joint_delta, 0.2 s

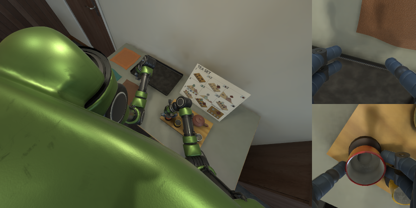R joints -42 8 91 40 -97 95, 357 122 77, 0 -1 -100, 68 -73 0, 43, tips 0 -29 145, 12 30 147, -12 31 147. L joints 24 9 103 -40 -99 -113, 456 464 152, 0 0 -100, -21 98 0, 60, tips 0 38 145, 12 -38 146, -12 -38 147. Torso joints 689. Base. Head 37 65. Camera 81 38 892, 33 25 -91, 61 -80 0

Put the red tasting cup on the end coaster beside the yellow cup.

R501500494499504495485t500510498i500492499m500492499 L500500500500500500499t500500500i500500500m500500500 B500500500
